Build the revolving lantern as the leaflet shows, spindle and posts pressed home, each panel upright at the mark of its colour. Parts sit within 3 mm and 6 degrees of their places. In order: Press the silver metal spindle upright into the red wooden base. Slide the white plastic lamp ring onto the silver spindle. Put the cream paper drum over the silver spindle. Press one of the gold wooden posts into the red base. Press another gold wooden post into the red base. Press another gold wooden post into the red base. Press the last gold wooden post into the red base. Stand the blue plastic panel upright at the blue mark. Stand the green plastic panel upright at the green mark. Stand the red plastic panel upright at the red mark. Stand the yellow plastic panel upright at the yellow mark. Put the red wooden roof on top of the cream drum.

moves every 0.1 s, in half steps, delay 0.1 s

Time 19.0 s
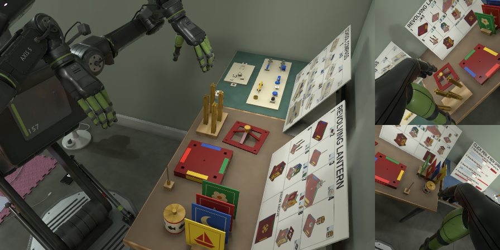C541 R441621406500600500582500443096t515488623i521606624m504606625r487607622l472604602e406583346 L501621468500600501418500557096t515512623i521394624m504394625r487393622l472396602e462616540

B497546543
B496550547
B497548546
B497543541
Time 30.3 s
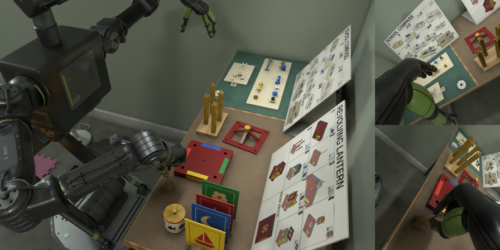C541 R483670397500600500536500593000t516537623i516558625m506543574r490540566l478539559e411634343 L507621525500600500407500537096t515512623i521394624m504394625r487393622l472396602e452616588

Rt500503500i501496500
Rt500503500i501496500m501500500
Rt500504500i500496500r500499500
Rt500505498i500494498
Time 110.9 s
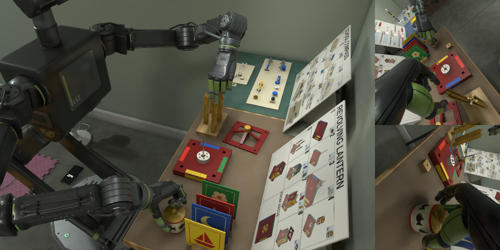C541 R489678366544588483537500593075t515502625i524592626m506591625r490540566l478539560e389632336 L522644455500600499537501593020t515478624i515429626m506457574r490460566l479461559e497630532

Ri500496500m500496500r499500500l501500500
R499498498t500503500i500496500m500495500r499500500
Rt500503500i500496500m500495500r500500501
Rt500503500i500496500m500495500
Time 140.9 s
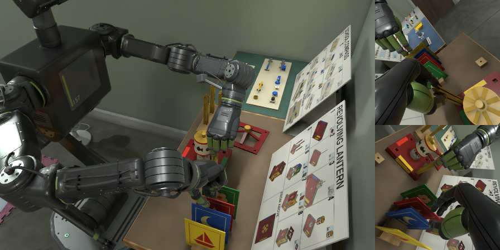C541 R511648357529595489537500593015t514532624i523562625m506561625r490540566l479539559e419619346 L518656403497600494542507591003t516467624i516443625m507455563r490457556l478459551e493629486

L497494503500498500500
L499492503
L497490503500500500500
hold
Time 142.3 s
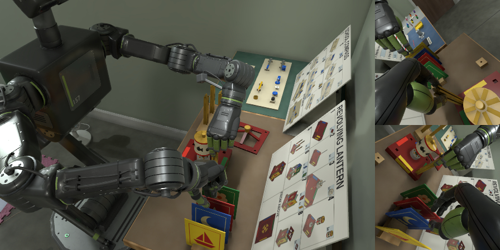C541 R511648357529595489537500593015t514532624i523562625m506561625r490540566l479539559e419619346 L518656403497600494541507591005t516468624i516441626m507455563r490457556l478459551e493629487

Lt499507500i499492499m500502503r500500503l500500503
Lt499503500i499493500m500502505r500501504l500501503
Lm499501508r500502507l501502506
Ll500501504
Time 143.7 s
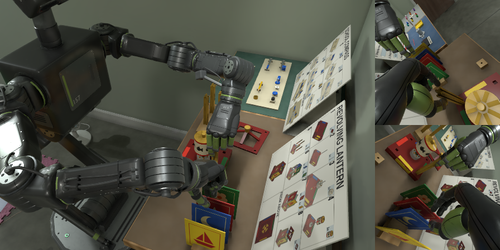C541 R511648357529595489537500593015t514532624i523562625m506561625r490540566l479539559e419619346 L518652403497600497540504592015t515474624i515432625m506457574r490460566l478460559e493626486

L496466506503498497500
L497476519504498499500
Re503500503 L499482530e510492526
L500486548
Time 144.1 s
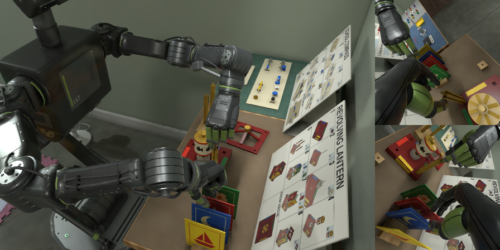C541 R511648357529595489537500593015t514532624i523562625m506561625r490540566l479539559e419619346 L518646404500600500537500593017t515475624i515431626m506456574r490460566l479461560e493622486

L500486558
L498490559
L497494557
L496496555
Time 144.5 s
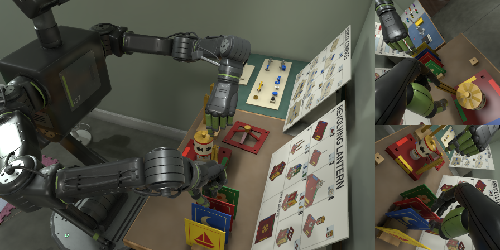C541 R511648357529595489537500593015t514532624i523562625m506561625r490540566l479539559e419619346 L518644415500600500537500593017t515475624i515431626m506456574r490460566l479461560e497624497

L496498555
L495498553
L495498552
L494500550
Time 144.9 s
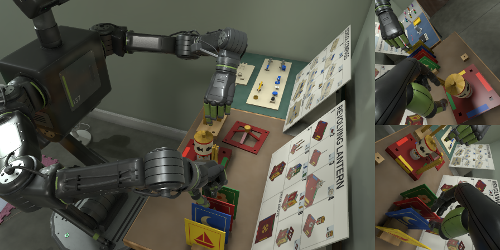C541 R511648357529595489537500593015t514532624i523562625m506561625r490540566l479539559e419619346 L517644426500600500537500593017t515475624i515431626m506456574r490460566l479461560e499627507

L497500551
L497500553e500504548
L495500553
L493500552
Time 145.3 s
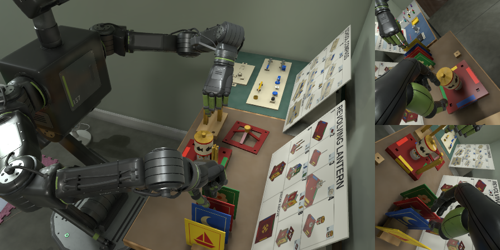C541 R511648357529595489537500593015t514532624i523562625m506561625r490540566l479539559e419619346 L517644437500600500537500593017t515475624i515431626m506456574r490460566l479461560e499629517

L492502550
L494500550
L495498547
L495498547
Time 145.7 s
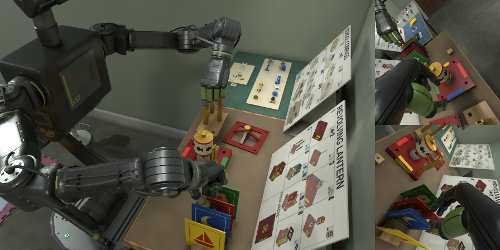C541 R511648357529595489537500593015t514532624i523562625m506561625r490540566l479539559e419619346 L516645448500600500537500593017t515475624i515431626m506456574r490460566l479461560e498631527

L497500546
L499500546
L499498546
L500504548
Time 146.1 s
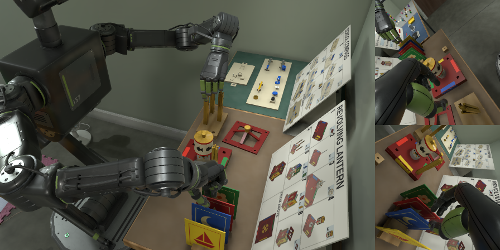C541 R511648357529595489537500593015t514532624i523562625m506561625r490540566l479539559e419619346 L515645457500600500537500593017t515475624i515431626m506456574r490460566l479461560e496632535

L499512546
L501522534
L501530519t500499500i500502500
L499534507i500501500
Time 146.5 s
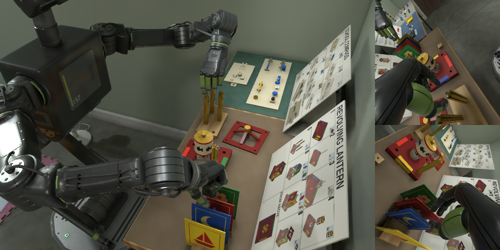C541 R511648357529595489537500593015t514532624i523562625m506561625r490540566l479539559e419619346 L515647466500600500537500593017t515475624i515431626m506456574r490460566l479461560e494634543

L496530501i500502500
L496524501i500501500
L498518501i499500500
L498510501i500499500
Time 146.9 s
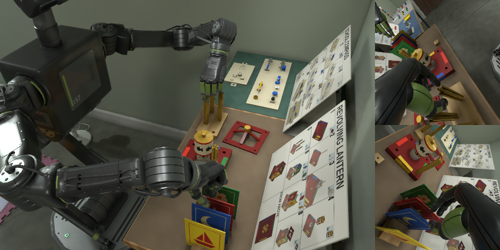C541 R511648357529595489537500593015t514532624i523562625m506561625r490540566l479539559e419619346 L515654467500600500537500593015t515475624i515433626m506456574r490460566l479461560e492638545

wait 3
Li500501500
hold
L497498499
hold
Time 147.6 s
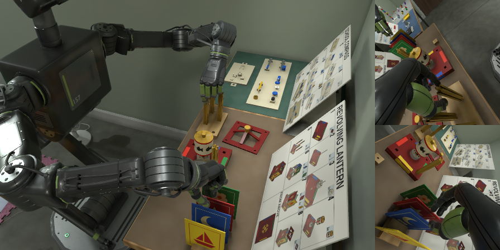C541 R511648357529595489537500593015t514532624i523562625m506561625r490540566l479539559e419619346 L515656467500600500537500593015t515475624i515432626m506456575r490460566l479461560e492639545

hold
hold
L496502500t500498499i500503499
L493504499t501491498i501509498m500500498r500499498l500499498
L493504499t500497499i500504499m500500499r500499500l500499500
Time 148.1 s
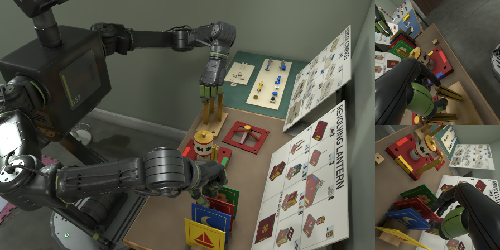C541 R511648357529595489537500593015t514532624i523562625m506561625r490540566l479539559e419619346 L515656467500600500537500593013t515474624i516434625m506456574r490460566l479461560e492639545

Lt501492498i501508498m500500498r500499498l500499498
Lt499502501i499496501m500500501r500500501l500500501
Lt500498500i500502500m499500500r500501500l500501500
Lt500492498i501509497m500500497r500500498l500500498
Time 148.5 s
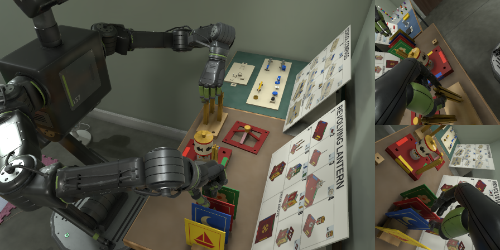C541 R511648357529595489537500593015t514532624i523562625m506561625r490540566l479539559e419619346 L514657467500600500537500593007t515469623i516438624m507456573r490459565l479460559e492639545

Lt501487496i502514495
Lt501489497i502511497r500500497l501499497
Lt501491498i501508498m500500497r500500497l501499498
Lt501492498i501507498m500500497l501499498
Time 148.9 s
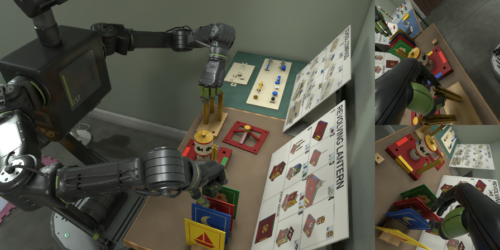C541 R511648357529595489537500593015t514532624i523562625m506561625r490540566l479539559e419619346 L514657467500600500537500593003t515467623i516442624m507456570r490460563l479460556e492639545

Lt501491498i501508498m500500497r500500497l500500498
Lm500500497r500500497l500500498
Lt501492498m500500497l500500498
Lt501491498i501509497m500500497r500499497l500499498
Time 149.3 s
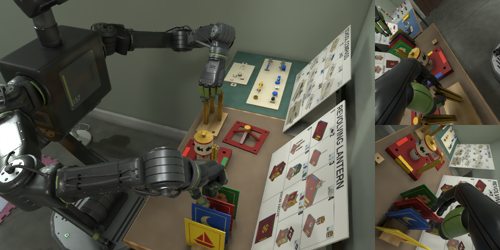C541 R511648357529595489537500593015t514532624i523562625m506561625r490540566l479539559e419619346 L514657467500600500537500593003t515466623i516441625m507456566r490460559l479460554e492639545

Ll500499498
L499496503m500499498
L497492503r499499499
L496490501
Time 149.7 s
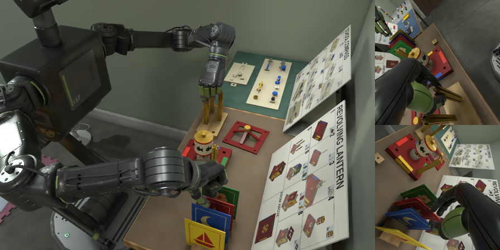C541 R511648357529595489537500593015t514532624i523562625m506561625r490540566l479539559e419619346 L514657467500600500537500593003t515466624i516441625m507455563r491459557l478458551e492639545

L494490502
L496488501r500498499
L498486501e503488501
L498484501
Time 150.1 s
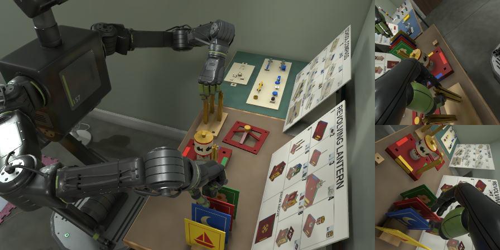C541 R511648357529595489537500593015t514532624i523562625m506561625r490540566l479539559e419619346 L514654467500600500537500593003t515466624i516441625m507455563r490457556l478458551e492638546

L499484503
L498484501
L498482501
L497482499
